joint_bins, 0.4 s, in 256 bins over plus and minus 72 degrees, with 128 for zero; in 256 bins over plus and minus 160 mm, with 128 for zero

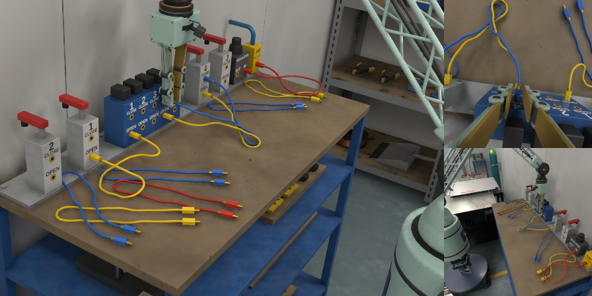R joints 10 42 90 0 48 -10, 863 -143 113, 0 0 -100, 0 100 0, 24. Torso joints 128. Base. Camera -28 1145 823, 42 -77 -48, -85 -52 9

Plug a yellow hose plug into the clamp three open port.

128 127 129 128 129 128 44 128 128 128 128
